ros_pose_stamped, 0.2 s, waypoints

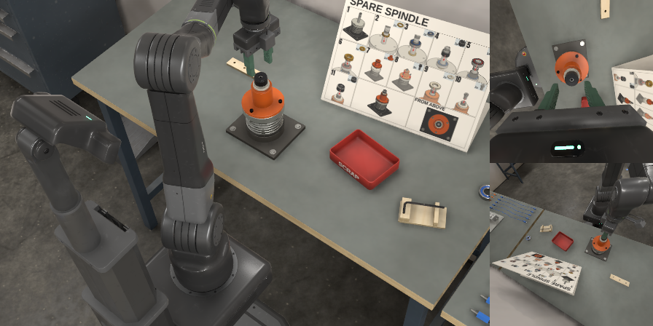R 464 127 248, -1 0 -100, 100 -9 -1, 50. Base. Camera -405 -671 1349, 43 45 -78, 64 -77 -9
pose: {position: {x: 0.4635, y: 0.1274, z: 0.2477}, orientation: {x: -0.739, y: -0.674, z: 0.002, w: 0.002}}
gripper: {position: 0.0502}
base: {forward: 0.0000, left: 0.0000, turn_left: 0.000}

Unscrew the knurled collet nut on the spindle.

pose: {position: {x: 0.4641, y: 0.1269, z: 0.2366}, orientation: {x: -0.865, y: -0.502, z: 0.003, w: 0.001}}
base: {forward: 0.0001, left: -0.0001, turn_left: -0.001}
